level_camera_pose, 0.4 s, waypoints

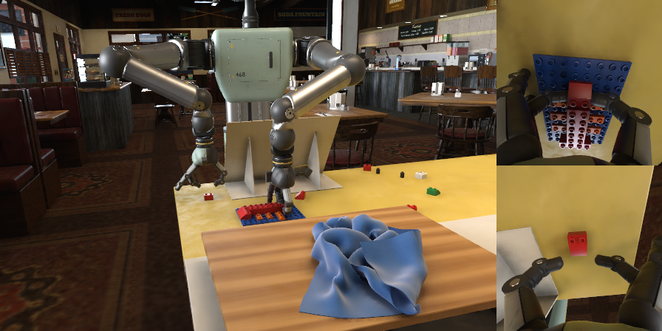R -158 409 1237, 0 100 0, -99 0 -16, 45, tips 0 -32 129, 23 102 129, 0 30 131, -23 101 131. L 95 440 1073, 0 100 3, 21 2 -98, 26, tips 0 23 127, 23 -79 144, 0 -20 129, -23 -79 144. Base. Camera 450, -1 26 97, 100 3 0
R461602559500600500401500484045t500500500i500500500m500500500r500500500 L524610518500600503521502402026t500500500i500500500m500500500r500500500 B500500500

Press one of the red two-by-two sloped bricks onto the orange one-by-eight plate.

R460602559500600501401500486045m500501500r500502498 L524610518502600501521500402028t500501500i500501500m500499500r500501501
